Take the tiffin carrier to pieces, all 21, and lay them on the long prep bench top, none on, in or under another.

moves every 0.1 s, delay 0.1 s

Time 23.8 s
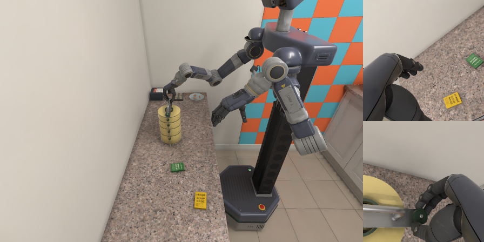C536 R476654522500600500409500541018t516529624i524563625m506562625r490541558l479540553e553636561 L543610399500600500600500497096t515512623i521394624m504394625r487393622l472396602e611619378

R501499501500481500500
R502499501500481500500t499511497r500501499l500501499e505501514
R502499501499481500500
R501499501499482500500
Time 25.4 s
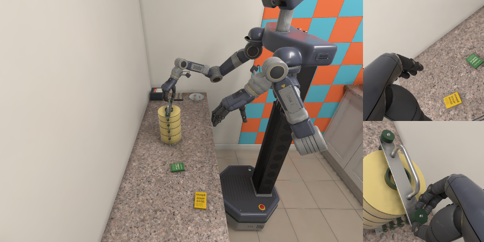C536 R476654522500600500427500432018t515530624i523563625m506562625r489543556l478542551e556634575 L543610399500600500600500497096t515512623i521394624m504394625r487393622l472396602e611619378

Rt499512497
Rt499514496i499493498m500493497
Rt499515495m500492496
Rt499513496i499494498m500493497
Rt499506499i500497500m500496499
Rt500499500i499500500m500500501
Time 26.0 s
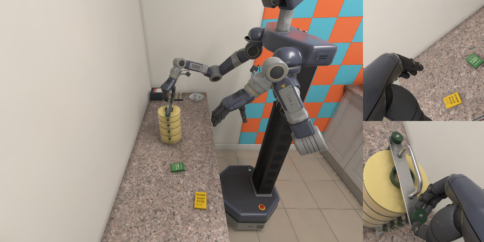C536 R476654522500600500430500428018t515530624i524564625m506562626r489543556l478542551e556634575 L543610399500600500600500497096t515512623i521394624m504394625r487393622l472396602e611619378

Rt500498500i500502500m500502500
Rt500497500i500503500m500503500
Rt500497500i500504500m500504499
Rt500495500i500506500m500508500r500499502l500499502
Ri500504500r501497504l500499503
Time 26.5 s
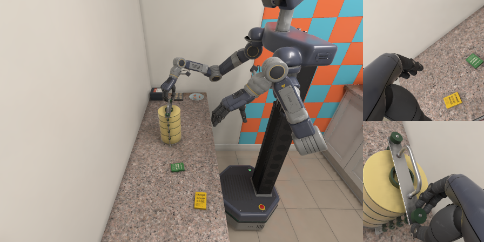C536 R476654523500600500430500428025t515526624i524568625m506566626r489543556l478542551e556633575 L543610399500600500600500497096t515512623i521394624m504394625r487393622l472396602e611619378

Rm500504500r501497505l501498505
Rr500499506l501499503
Rt500499500r500500504l501498504
R501500501500505500500r500501503e501500503
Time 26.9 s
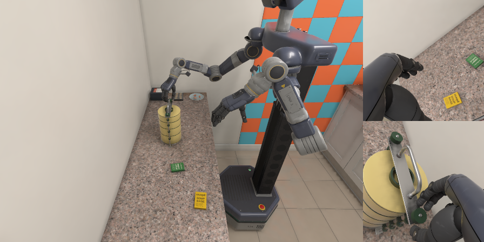C536 R476654523500600500430500428033t515523624i524571625m506571626r490540563l479540556e556633575 L543610399500600500600500497096t515512623i521394624m504394625r487393622l472396602e611619378

R501501501500512500500r500500502l500499503
R502501501500522500500r500500502l500500502
R502501500500533500500
R502500500500538500500
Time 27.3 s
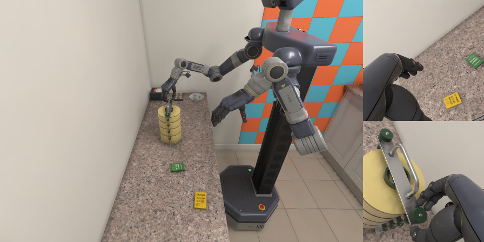C536 R476655523500600500414500449033t515522624i524571625m506571626r490540565l479539559e558636574 L543610399500600500600500497096t515512623i521394624m504394625r487393622l472396602e611619378

R501499501500538500500i500501500
R501499501500537500500
R501499501500536500500
R501499501501534500500
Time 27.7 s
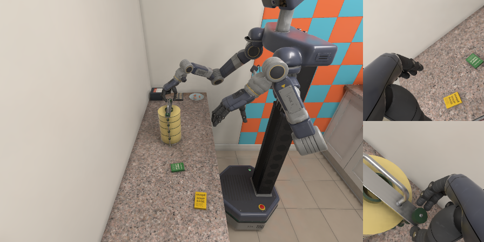C536 R477654522500600499400500504034t515522624i524572625m506571626r490540566l479539559e556638567 L543610399500600500600500497096t515512623i521394624m504394625r487393622l472396602e611619378

R501499500501533500500e487491481
R501499500500532500500e486489481
R501499501500531500500
R501499501500530500500
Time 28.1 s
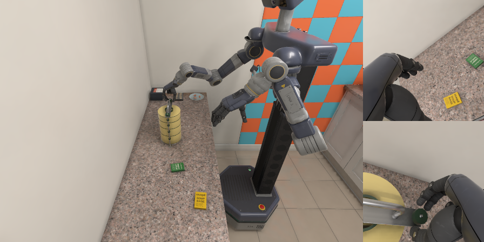C536 R476654522500600499414500552034t515522624i524572625m506571626r490540566l479539559e551634558 L543610399500600500600500497096t515512623i521394624m504394625r487393622l472396602e611619378

R502500500500529500500
R502500501500527500500
R501499501500526500500
R501499501500518500500
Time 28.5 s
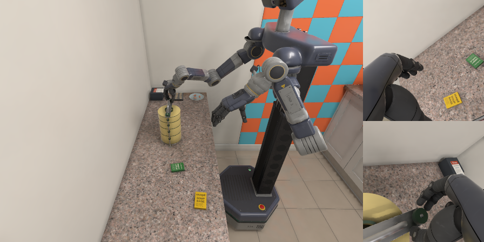C536 R477654522500600499445500583034t515522624i524572625m506571626r490540566l479539559e547629548 L543610399500600500600500497096t515512623i521394624m504394625r487393622l472396602e611619378

R501499501501507500500
hold
R501499501500500500500i500499500m500499500
Rt500504500i500495500m500494500
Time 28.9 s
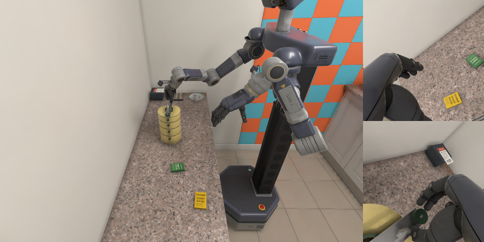C536 R476654522500600500455500589034t515522624i524572625m506571626r490540566l479539559e546628546 L543610399500600500600500497096t515512623i521394624m504394625r487393622l472396602e611619378

R501500501
Rt500504500i500495500m500494500
Rt500504500i500495500m500494500
Ri500495500m500494500
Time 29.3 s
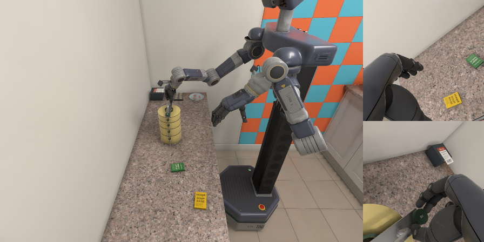C536 R476654522500600500455500589024t515526624i524566625m506565626r490540566l479539559e546628546 L543610399500600500600500497096t515512623i521394624m504394625r487393622l472396602e611619378

Rt500499500i500495500m500494500
Ri500494500m500499499
Rt500504499i499498499m500497498
Rt500512497i499497498m500495497r500500498l500500498
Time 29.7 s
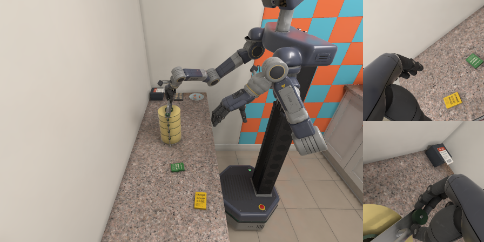C536 R476654522500600500455500589021t515525624i524561626m506562626r490540566l479539559e546628546 L543610399500600500600500497096t515512623i521394624m504394625r487393622l472396602e611619378

Rt501518496i499495498m500492497r500500497l501500497
R502499501500495500500t501513497m500494498
R502499501500487500500r500500497l501501497
R501499501499483500500m499492497r500500497
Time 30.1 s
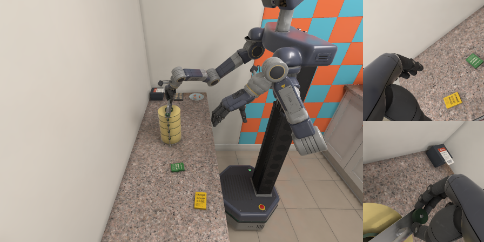C536 R477654522500600500449500586018t516529624i524562626m507561626r490540563l479539557e547630548 L543610399500600500600500497096t515512623i521394624m504394625r487393622l472396602e611619378

R501499501499481500500i498493498l500500498e505506516
R501499501500481500500t500512497r500500497l500500498e505506517
R501499501500481500500l500500498e506506515
R501499501500481500500t499513496r500501497l500501498e507507514
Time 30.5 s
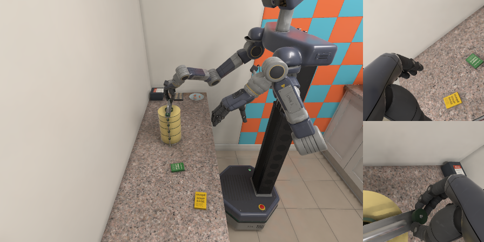C536 R476654522500600500427500568017t516529624i523562626m506560625r490540560l479540554e550633555 L543610399500600500600500497096t515512623i521394624m504394625r487393622l472396602e611619378

R501499501500481501500i499492497l500501498e507506514
R502499501499481500500t499514496
R502499501499481500500r499501499l500501499
R502499501500482500500
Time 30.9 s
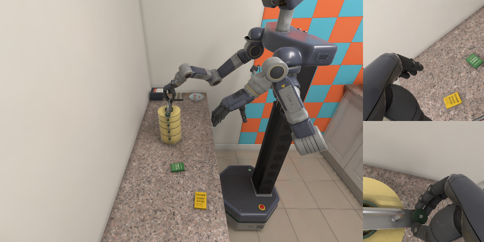C536 R476654522500600500410500544017t516529624i523562625m506560625r490541557l479541552e553636561 L543610399500600500600500497096t515512623i521394624m504394625r487393622l472396602e611619378

R502499501500482500500t500516495i499491497m500492497
R502499501500481500500r500501499
R502499501500481500500t499516495
R502499501499481500500r500501499
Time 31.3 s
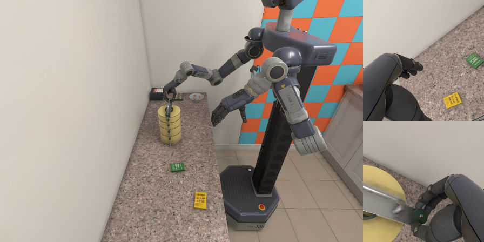C536 R476654522500600500401500516017t516529624i524562625m506561626r490542556l478541551e556637566 L543610399500600500600500497096t515512623i521394624m504394625r487393622l472396602e611619378

R502499501499481500500
R501499501500482500500
R501499502500482500500e502498511
R502499502499481500500e501497512
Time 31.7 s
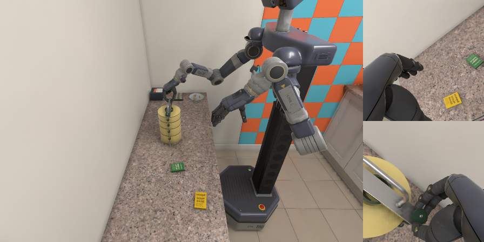C536 R476654522500600500401500488017t515529624i524562625m506561626r490543556l478541551e558637570 L543610399500600500600500497096t515512623i521394624m504394625r487393622l472396602e611619378

R502499501499481500500
R502499501500481500500
R502499502500481500500
R502499502499482500500
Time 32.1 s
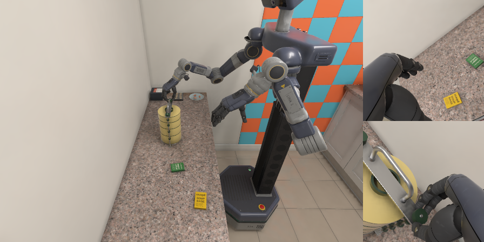C536 R476654522500600500409500459017t515529624i524562625m506561626r490543556l478541551e558636574 L543610399500600500600500497096t515512623i521394624m504394625r487393622l472396602e611619378

R502499502500482500500
R502499502500481500500
R502498502500481500500
R502498502500486500500
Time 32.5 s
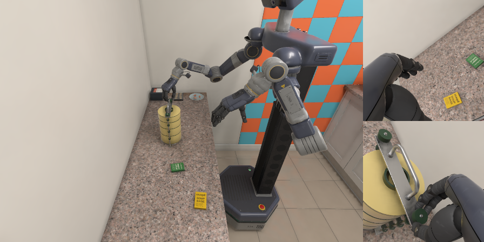C536 R476654522499600500424500435017t515529624i524562625m506561626r490543556l478541551e556634575 L543610399500600500600500497096t515512623i521394624m504394625r487393622l472396602e611619378

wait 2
Rt501514496
Rt500507498i499496499m500496498
Rt500499500i500501500m500501500
Rt500498500i500502500m500502500
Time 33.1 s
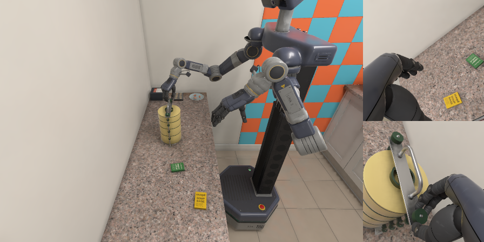C536 R476654522499600500430499428018t515529624i524563625m506561626r490543556l478541551e556634576 L543610399500600500600500497096t515512623i521394624m504394625r487393622l472396602e611619378

Rt500497500i500502500m500502500
Rt500496500i500503500m500503500
Rt500494500i500506500m500509499r500499502l500499501
Rt500496500i500506500m500509499r500499504l500499503
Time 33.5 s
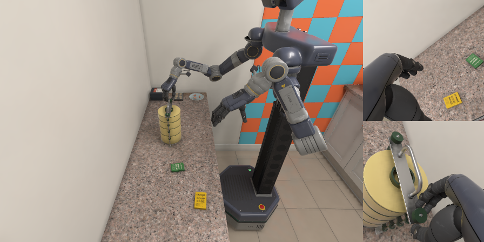C536 R477654523499600500430500428028t515524624i524568626m506567626r490542556l478541551e556633576 L543610399500600500600500497096t515512623i521394624m504394625r487393622l472396602e611619378

Rm500505499r500497505l500499503
Ri500501500r500499506l501498506
Rm500499500r500500504l500500503
R501500501499505500500r500501503l500500503
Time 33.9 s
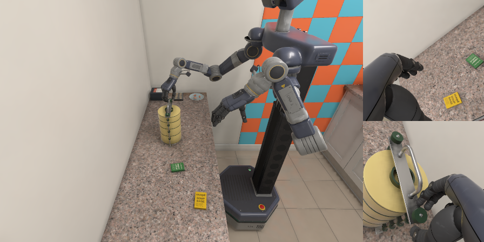C536 R476654523500600500430500428034t515522624i524572626m506572625r490540563l478539557e556633576 L543610399500600500600500497096t515512623i521394624m504394625r487393622l472396602e611619378

R501501501499512500500r500500502l500500502
R501501501500522500500r500500502
R501500500501533500500
R502499500500538500500r500500501l501500501e501505491
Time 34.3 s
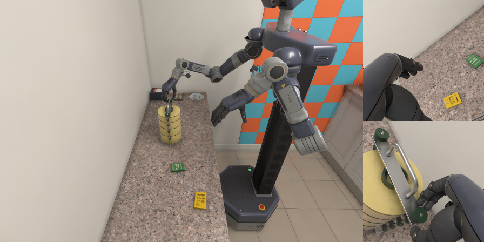C536 R476654523500600500411500455034t515522624i524571626m506572625r490541565l478539559e558637574 L543610399500600500600500497096t515512623i521394624m504394625r487393622l472396602e611619378

R502499500500538500500
R501499500500537500500
R501500500500535500500
R501500501500534500500
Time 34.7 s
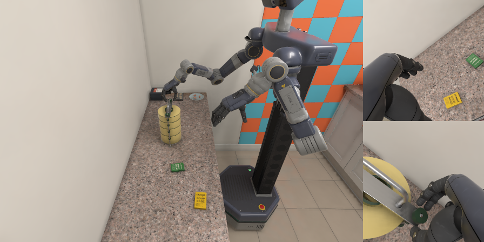C536 R477654522500600499401500510034t515522624i524571626m506572625r490541566l479539559e556637567 L543610399500600500600500497096t515512623i521394624m504394625r487393622l472396602e611619378

R501499501500534500500
R501499500500532500500
R501500500501531500500e486488479
R501500501501530500500e486486480
